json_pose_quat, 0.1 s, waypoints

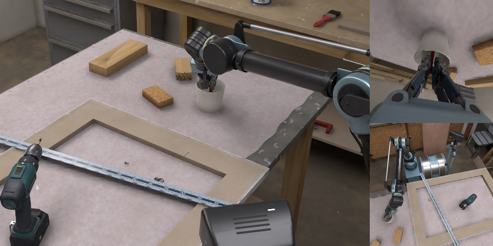R 556 789 113, 55 17 -82, -31 95 -1, 10. Camera -874 -54 1044, 69 46 -55, 56 -83 1
{"arm": {"position": [0.556, 0.789, 0.113], "rotation": [0.300, -0.149, 0.941, 0.043], "gripper": 0.010}}

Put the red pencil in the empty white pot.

{"arm": {"position": [0.557, 0.789, 0.109], "rotation": [0.298, -0.148, 0.942, 0.047], "gripper": 0.025}}
